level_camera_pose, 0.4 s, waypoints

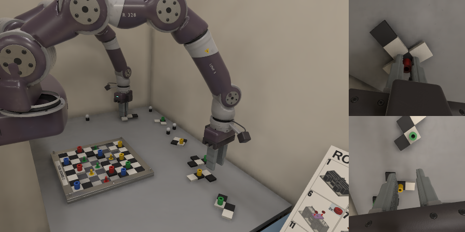R 155 417 642, 0 100 0, -72 0 -69, 34. L -232 505 1193, 0 100 0, -44 0 -90, 16. Base. Camera 533, 3 39 92, 100 -7 0
R539604411500600500428500431034 L442626548500600500456500410016 B500500500

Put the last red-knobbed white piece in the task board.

R539604410500600500427500431034 L442616544500600499457499410000
